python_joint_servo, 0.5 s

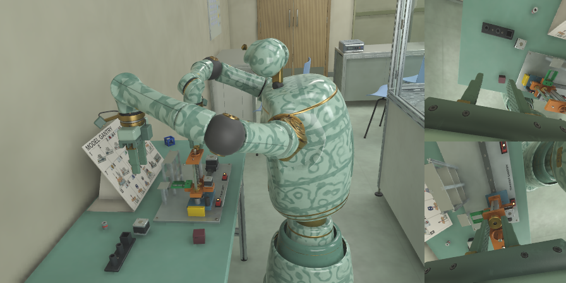R joints 130 -1 -93 91 -97 104 149, 408 85 229, 1 1 -100, -100 1 -1, 24. L joints 147 59 -114 90 -117 131 -19, 503 386 297, 1 0 -100, 0 -100 0, 46. Torso joints 214. Base. Camera 143 1220 704, 17 -91 -37, -99 -15 -8
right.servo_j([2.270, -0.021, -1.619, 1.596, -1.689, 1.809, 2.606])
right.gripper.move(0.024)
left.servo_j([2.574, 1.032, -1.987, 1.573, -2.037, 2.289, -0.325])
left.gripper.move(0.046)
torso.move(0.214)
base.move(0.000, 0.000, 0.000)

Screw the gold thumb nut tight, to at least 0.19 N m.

right.servo_j([2.260, -0.022, -1.612, 1.593, -1.703, 1.822, 2.978])
right.gripper.move(0.039)
